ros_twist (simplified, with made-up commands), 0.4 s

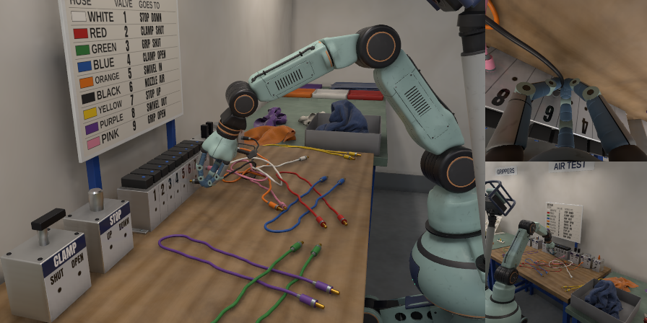R 599 162 49, 41 -1 -91, 1 100 0, 1, tips 0 -16 146, 5 -1 148, -4 2 148. Base. Camera 179 1203 461, 28 -91 -30, -96 -29 -1

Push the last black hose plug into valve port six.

twist: {linear: {x: 0.026, y: 0.000, z: 0.000}, angular: {x: 0.00, y: 0.00, z: 0.00}}
gripper: {position: 0.047}
thumb: {thumb_x: 0.000, thumb_y: 0.000, thumb_z: 0.000}
index: {index_x: 0.000, index_y: 0.000, index_z: 0.000}
middle: {middle_x: 0.000, middle_y: 0.000, middle_z: 0.000}
cmd_vel: {linear: {x: 0.000, y: 0.000}, angular: {z: 0.000}}
